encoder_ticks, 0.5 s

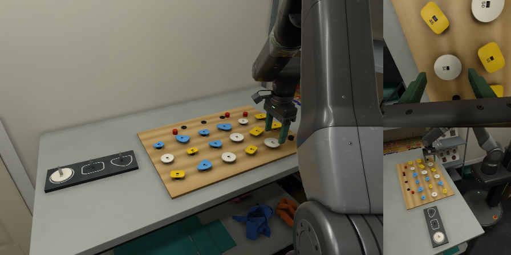R joints 23 47 83 0 50 -109, 518 -269 61, 0 0 -100, 100 -8 0, 71. Torso joints 447. Base. Camera -32 250 519, 80 -31 -52, -37 -93 -2
2314,2586,2990,2050,2613,809,71,447,0,0,2048

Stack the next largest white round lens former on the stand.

2311,2602,2990,2050,2598,818,71,447,0,0,2048
